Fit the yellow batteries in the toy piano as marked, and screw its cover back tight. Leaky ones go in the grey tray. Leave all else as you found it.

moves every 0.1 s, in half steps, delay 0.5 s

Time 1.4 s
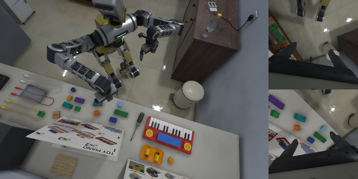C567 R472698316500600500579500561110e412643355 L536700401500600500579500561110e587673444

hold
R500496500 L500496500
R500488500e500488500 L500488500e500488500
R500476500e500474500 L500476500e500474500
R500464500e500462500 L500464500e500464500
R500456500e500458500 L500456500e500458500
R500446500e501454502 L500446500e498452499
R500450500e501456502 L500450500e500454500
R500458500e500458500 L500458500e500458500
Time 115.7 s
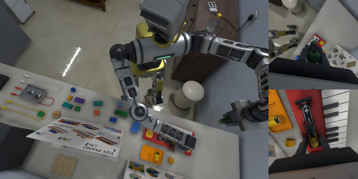C567 R577727255500600500533500594040e514658287 L615650277500600501509501400032e648615338

R473446481500544500500
R458472473500566500500
R446498466500586500500
R438510462500596500500
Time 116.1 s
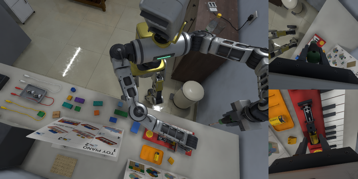C567 R577722255500600500534500594040e513656287 L615651277500600501509501400032e648615338

R436514461502600499500e456504492
R437512458500600500505e461500495
R440514462500596500500e466504498
R448520466500586500497e473510500
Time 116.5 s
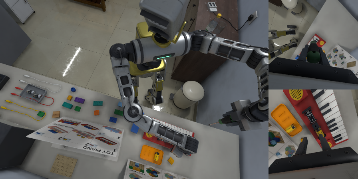C567 R568712249500600500573500568040e505651283 L615651277500600501509501400032e648615338

R461526474500562500500
R476528484500538500500
R489522493500520500500
R498514499
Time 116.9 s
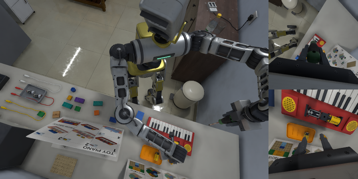C567 R555715241500600500600500502045e496652282 L615650277500600501509501400032e648615338

R500508500
R500504500
R500502500
hold
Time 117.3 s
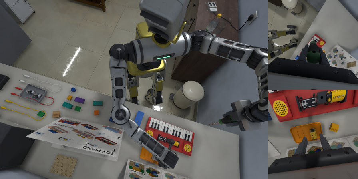C567 R549720237500600500595500469042e494654282 L615651277500600501509501400032e648615338

hold
R500510500
R500522500
R500538500
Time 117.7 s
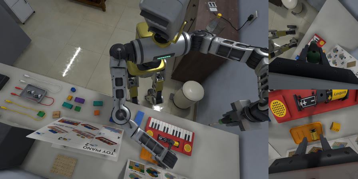C567 R549721237500600500595500468042e494655283 L615651277500600501509501400032e648615338

R501548498
R501542498
R499528498498498501500
R500514500
hold
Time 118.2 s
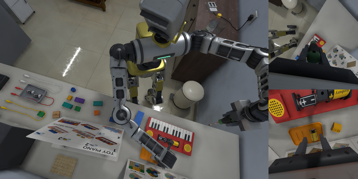C567 R549726236500600500595500468042e495658283 L615651277500600501509501400032e648615338

hold
R500500500500500500460
R500500500500500500460
R500500500500500500464
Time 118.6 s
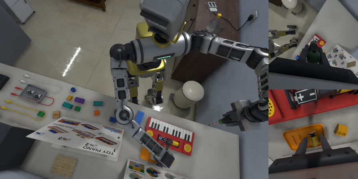C567 R549733236500600500595500469042e498661284 L615651277500600501509501400032e648615338

hold
hold
hold
R500486500
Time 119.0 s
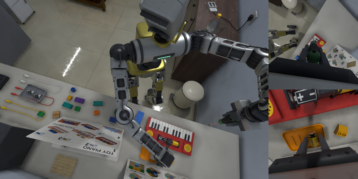C567 R549733236500600500595500469024e498661284 L615651277500600501509501400032e648615338

R500468500
R500442500
R500428500e484460490
R500440500
R498462501
R498484501
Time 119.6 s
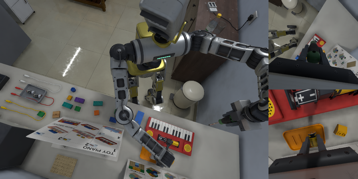C567 R549730236500600500595500469024e497660284 L615651277500600501509501400032e648615338

R500494500
hold
hold
R502488501500496500500
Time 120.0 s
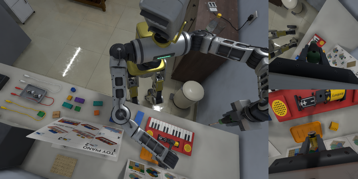C567 R549718236500600500595500469024e494653282 L615651277500600501509501400032e648615338

R504476507500484500500
R511476524500456500500
R517484541500428500500
R519492551500410500500e487492498
R521498554502402499500e491492498
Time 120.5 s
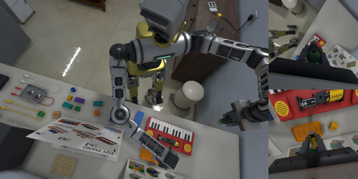C567 R549716237500600500595500470024e494653282 L615651277500600501509501400032e648615338

R525502555502400501500e498496501
R525502555501400502500
R524502553500406500500
R521506548500416500500
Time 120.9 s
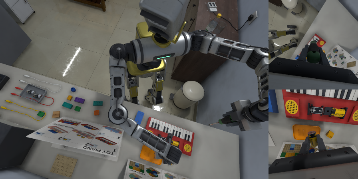C567 R552712244500600499598500517024e491651282 L615651277500600501509501400032e648615338

R514514533500440500500
R508520520502462499500
R503518510502482499500
R501514504
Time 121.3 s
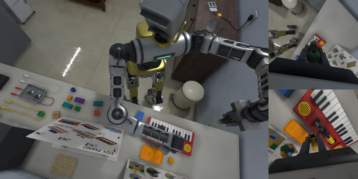C567 R558713256500600500562500579024e491651282 L615651277500600501509501400032e648615338

R500508500
hold
hold
hold
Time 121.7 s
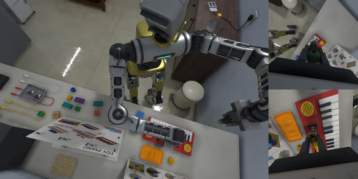C567 R560716261500600500533500594024e491653282 L615651277500600501509501400032e648615338

hold
R500504500
R500508500
R500512500
R498516501e500502500
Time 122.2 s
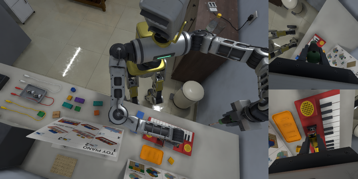C567 R560717261500600500533500594024e491653282 L615651277500600501509501400032e648615338

R499522502e502504499
R501522502
R502520499
R500520500
R500518500
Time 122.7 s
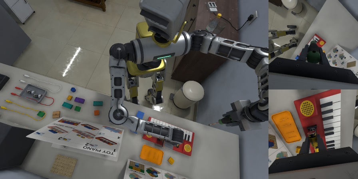C567 R560719261500600500533500594024e492654282 L615651277500600501509501400032e648615338

R500518500
R499520498
R499518498
R499514498
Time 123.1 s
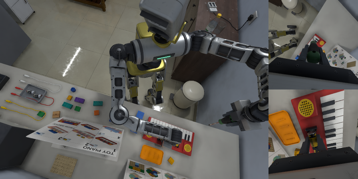C567 R560724261500600500533500594024e492656283 L615650277500600501509501400032e648615338

R499516498
hold
R498514499
R498510499
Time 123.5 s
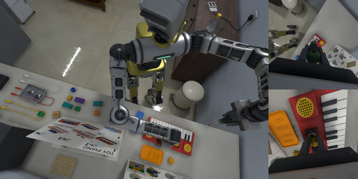C567 R560727261500600500533500594024e492657283 L615650277500600501509501400032e648615338

R497504497
R497502497
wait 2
R499502496498500501516
hold
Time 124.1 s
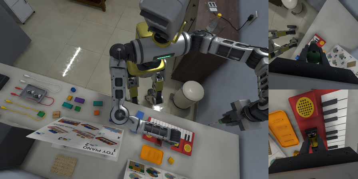C567 R560727261500600500533500594024e492657283 L615651278500600501509500400032e648615338

hold
hold
hold
hold
R499482502
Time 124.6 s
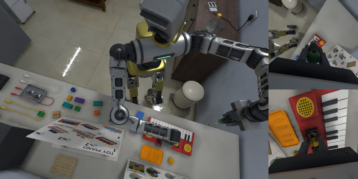C567 R560727261500600500533500594040e492657283 L615651277500600501509501400032e648615338

R499460502500498500504
R493436506500492500500
R483428513502480499500
R464444526500458500500e453464497
R443472540501436502508e436476503
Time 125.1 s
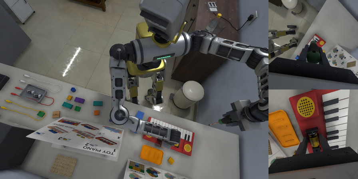C567 R559726261500600500533500594040e492657283 L615651277500600501509501400032e648615338

R424496552501416502500e417488508
R411512558502404501507e405498516
R406514562502400499500e403498525
R408514563500400500505e407494532
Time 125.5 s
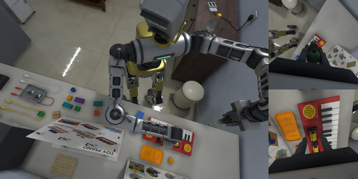C567 R555713264500600500517500599044e485650282 L615651277500600501509501400032e648615338

R414516561501406502500
R424518552501416502500
R444522538502438499500
R468524524502460499500
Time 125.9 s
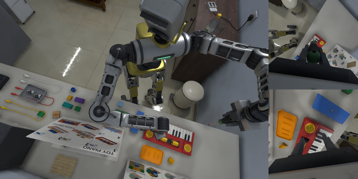C567 R537713276500600500452500588059e466648285 L615650277500600501509501400032e647616338

R485520513501480502500
R495514504501494502505
R498508501500500500500
hold
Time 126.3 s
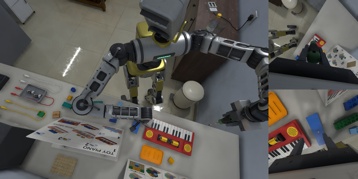C567 R522716286500600500412500548064e453648291 L615651277500600501509501400032e648615338

hold
hold
R500500500500500500497
hold
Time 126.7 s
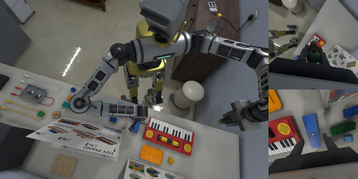C567 R519720289500600500407500536064e449649293 L615651277500600501509501400032e648615338

hold
R502512499
R502524499
R502540499
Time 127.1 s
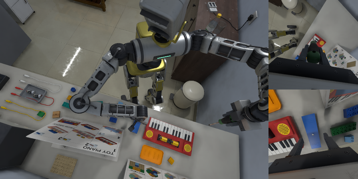C567 R519720289500600500407500536067e449649294 L615651277500600501509501400032e648615338

R501550498
R502542499
R500526500
R500514500500502500500
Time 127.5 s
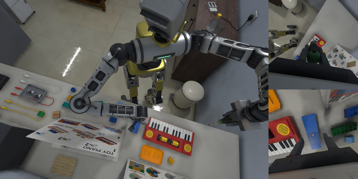C567 R520723289500600500407500536066e450651293 L615651277500600501509501400032e648615338

hold
hold
R500500500500500500460
R500500500500500500460
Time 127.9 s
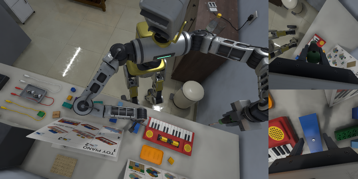C567 R520731288500600500407500536066e451655293 L615651277500600501509501400032e648615338

R500500500500500500460
R500500500500500500490
R500498500500500500490
R500498500500500500490
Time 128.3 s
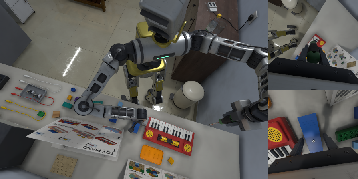C567 R520732288500600500407500537066e451655293 L615651277500600501509501400032e648615338

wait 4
R500492500
R500480500
R500460500
R499444502e491470498
R499440502e493466498
R500446500
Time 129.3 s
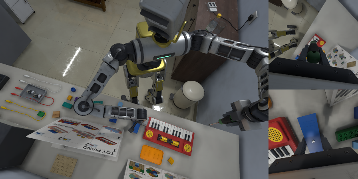C567 R520732288500600500407500537045e451655293 L615651277500600501509501400032e648615338

R500458500
R498474501
R500490500
R500498500
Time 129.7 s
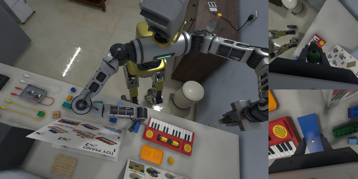C567 R520724289500600500407500537045e450651293 L615651277500600501509501400032e648615338

hold
R500500500
R502498499
R507490496500504500500
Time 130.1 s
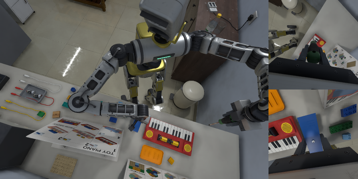C567 R519715289500600500407500537045e449647293 L615650277500600501509501400032e648616338

R516482489500514500500
R539480471500538500500
R565484458500562500500
R581490449500574500500
R586494447498578501500
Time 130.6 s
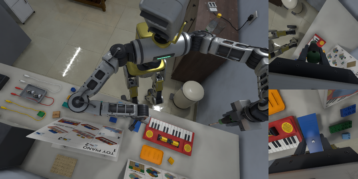C567 R520714288500600500408500538045e449646293 L615651277500600501509501400032e648616338

R590496444498580501500
R592498443499582498500e594502478
R592500443499582498500e595500484
R590500444498580499500
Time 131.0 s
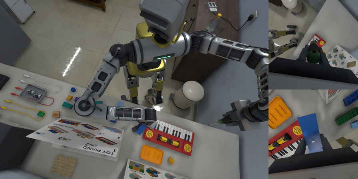C567 R532711280500600501430499571045e461647287 L615651277500600501509501400032e648616338

R581502451498572501500
R568504456498562501500
R547514469498544499500
R525522480498526499500
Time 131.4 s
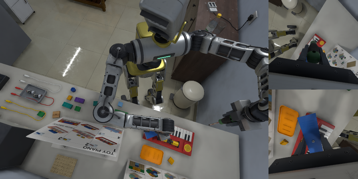C567 R549710270500600501475499597045e476647282 L615650277500600501509501400032e648615338

R512518490499512498500
R503510497
R500506500500500500500
hold
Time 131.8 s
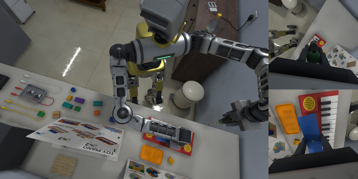C567 R567711259499600500528500596045e499649282 L615651277500600501509501400032e648615338

R500502500
R501502502
hold
hold
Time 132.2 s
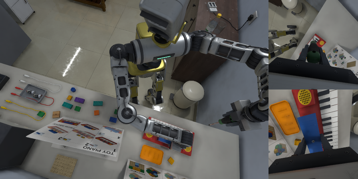C567 R568714258500600500533500594045e501651282 L615651277500600501509501400032e648616338

hold
R500508500
R501516502
R501520502
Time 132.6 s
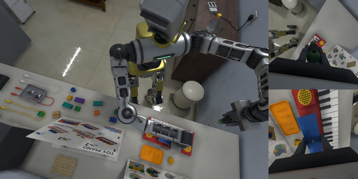C567 R568715258500600500533500594045e501651283 L615651277500600501509501400032e648616338

R500520500
R500522500
R500524500
R500520500
R500518500
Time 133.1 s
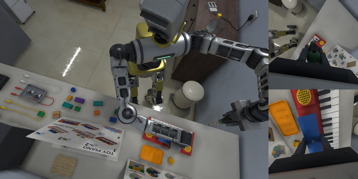C567 R568717258500600500533500594045e501653283 L615651277500600501509501400032e648616338

R500516500
R500514500
R500510500e502498501
R499508498
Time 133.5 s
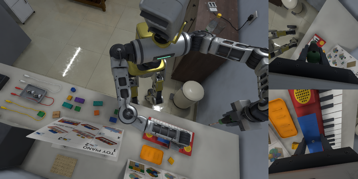C567 R568722258500600500533500594045e501655283 L615651277500600501509501400032e648616338

hold
R500506500
hold
hold
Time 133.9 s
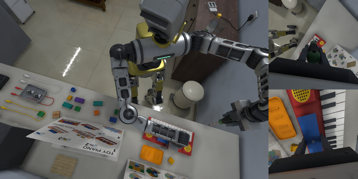C567 R568725258500600500533500594045e502657284 L615651277500600501509501400032e648616338

R500506500500500500519
hold
hold
hold
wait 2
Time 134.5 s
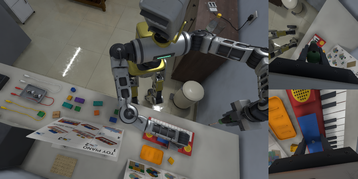C567 R568725258500600500533500594045e502656284 L615651277500600501509501400032e648615338

R498482501
R498462501500502500500
R497440503501508496500
R497430509503518491503 L498500499
R498438520510538478500 L484506494498502501500
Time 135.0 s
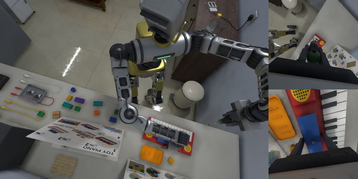C567 R568726258500600500533500594064e502657284 L615651277500600501509501400032e648615338

R498452530518558470494e428496497 L464514486498508501500
R496464535524570463500e417510502 L434524476500516500500
R497468539532576461493e411522508 L411532468500520500500
R498470540542576460500e413530516 L402536465500522500500
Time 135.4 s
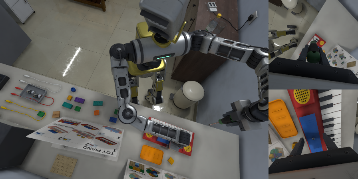C567 R568717259502600501537499593064e498652282 L615651277500600501509501400032e648615338

R498468540549574462500e417532523 L401534463500522500500
R496468543554570465500e423532527 L403534462500522500500
R494470543561566467500e426534533 L404538460498522501500
R496468541565562468503e431532535 L409538463498520501500
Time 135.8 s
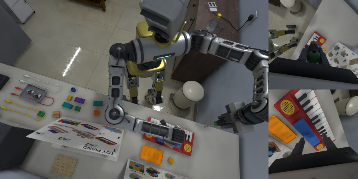C567 R567706265527596508570475567060e481653283 L605654274500600500501500400032e641616331

R495466539570558469496 L417536468498518501500
R493464540577550471500 L441538478500514500500
R493464540579544472500 L469534486
R493466540584536473500 L489526493498502501500
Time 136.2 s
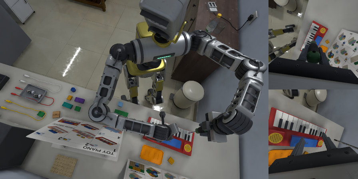C567 R567700273555582516580443516060e468658286 L586661266500600501487501401032e629618323

R493466540586530474500 L499512498
R490466536584522475500 L502506499500500500500
R491468534577516477503
R492476523557510483500 L500502500
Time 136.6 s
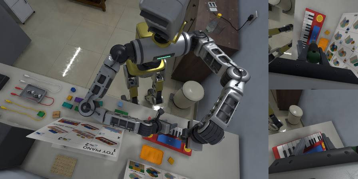C567 R565692283582552524555438444056e451667297 L569670259500600500473501404032e613624315

R496484516538504488495
R498492507519500494500
hold
hold
